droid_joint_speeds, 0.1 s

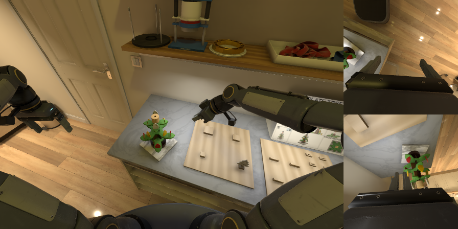R joints 10 14 18 104 4 43 -54, 490 -128 1121, 32 47 -82, -82 57 1, 10. L joints 4 11 -25 78 -13 82 -28, 400 464 1163, 0 0 -100, 0 100 0, 110. Torso joints 569. Base. Camera 54 -1 1585, 70 -2 -71, -3 -100 0

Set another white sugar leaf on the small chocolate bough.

[0.02, -0.10, -0.25, 0.12, -0.16, -0.27, 0.46, 0.91, 0.00, 0.00, 0.00, 0.00, 0.00, 0.00, 0.00, 0.00, 0.000, 0.000, 0.000, 0.00]
